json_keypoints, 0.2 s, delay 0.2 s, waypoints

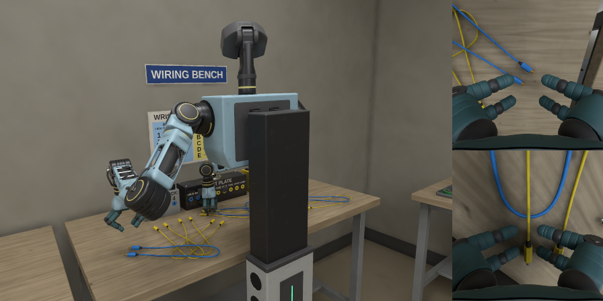R 418 -55 -2, -5 -6 -100, -77 63 0, 24, tips 19 -20 110, 19 20 109, -19 20 109, -19 -20 109. L 245 392 103, -8 0 -100, 0 100 0, 34, tips 19 25 110, 19 -25 110, -19 -25 110, -19 25 109. Base. Camera -791 663 574, 81 -55 -19, -56 -83 -3
{"right": {"points": [423.8, -47.6, 117.6, 434.7, -68.6, -2.1, 400.6, -40.6, -2.0], "thumb": [18.6, -20.3, 109.6], "index": [18.6, 20.1, 109.5], "middle": [-18.6, 20.1, 109.5], "ring": [-18.6, -20.1, 109.5]}, "left": {"points": [255.1, 392.8, 222.2, 245.1, 419.6, 102.5, 245.2, 365.4, 102.7], "thumb": [18.6, 25.3, 109.6], "index": [18.6, -25.1, 109.5], "middle": [-18.6, -25.2, 109.5], "ring": [-18.6, 25.1, 109.5]}, "base": [0.0, 0.0, 0.000]}

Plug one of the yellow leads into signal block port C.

{"right": {"points": [422.8, -47.2, 110.3, 430.2, -65.0, -9.4, 403.7, -43.0, -9.4], "thumb": [18.6, -14.3, 109.6], "index": [18.6, 15.1, 109.5], "middle": [-18.6, 15.0, 109.5], "ring": [-18.6, -15.1, 109.5]}, "left": {"points": [255.5, 392.7, 222.0, 245.6, 419.6, 102.4, 245.6, 365.4, 102.5], "thumb": [18.6, 25.0, 110.3], "index": [18.6, -25.2, 109.6], "middle": [-18.6, -25.2, 109.6], "ring": [-18.6, 25.3, 109.6]}, "base": [0.7, -0.1, -0.001]}
